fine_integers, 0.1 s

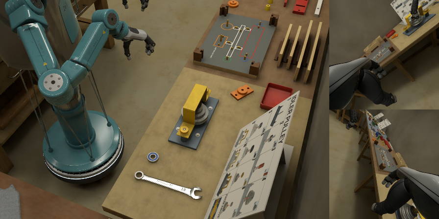R 399 -233 1035, 0 0 -100, 94 34 0, 60, tips 15 10 125, 21 84 126, 4 85 125. L 395 91 1036, 0 0 -100, -94 34 0, 60, tips 15 -9 125, 21 -84 125, 4 -84 125. Base. Camera 439 -1303 1899, 3 67 -74, 100 -9 -4
39907,-23317,103519,17992,25751,-2,5979,1507,960,12457,2112,8425,12567,411,8455,12513,39545,9135,103602,18102,-25661,60,6029,1466,-882,12461,2081,-8388,12549,418,-8434,12509,0,0,0

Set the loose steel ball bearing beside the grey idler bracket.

39935,-23391,103483,17998,25765,-10,6022,1516,933,12455,2108,8447,12567,414,8525,12523,39573,9067,103607,18106,-25664,52,6057,1463,-871,12456,2077,-8411,12549,423,-8456,12512,5310,-2405,-1014
